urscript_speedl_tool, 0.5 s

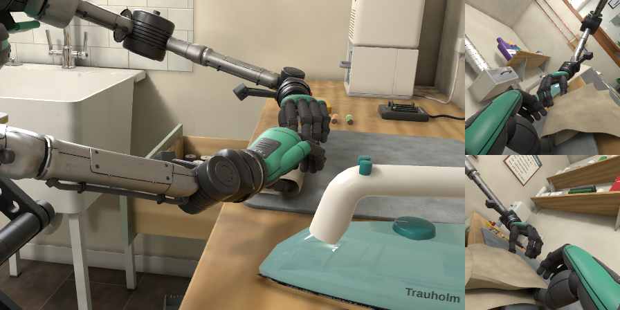R 99 264 734, 47 65 60, 41 -76 51, 20, tips 15 29 125, 21 65 125, 4 65 125, -13 66 122, -27 67 109. L 116 259 837, 3 74 -67, -2 67 74, 37, tips 16 -21 125, 21 -73 125, 4 -73 125, -12 -74 122, -28 -75 109. Camera 471, 1 31 95, 100 -3 0

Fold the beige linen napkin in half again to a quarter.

speedl(in_tool([-0.016, 0.009, 0.006, 0.00, 0.00, 0.00]), a=5) # right
rq_move(171) # right
set_thumb([0.000, -0.001, -0.002]) # right
set_index([0.000, 0.000, 0.000]) # right
set_middle([0.000, 0.000, 0.000]) # right
set_ring([0.000, 0.000, 0.000]) # right
set_little([0.000, 0.000, 0.000]) # right
speedl(in_tool([-0.008, 0.004, -0.022, 0.00, 0.00, 0.00]), a=5) # left
rq_move(142) # left
set_thumb([-0.002, -0.001, -0.002]) # left
set_index([0.000, 0.000, 0.000]) # left
set_middle([0.000, 0.000, 0.000]) # left
set_ring([0.000, 0.000, 0.000]) # left
set_little([0.000, 0.000, 0.000]) # left
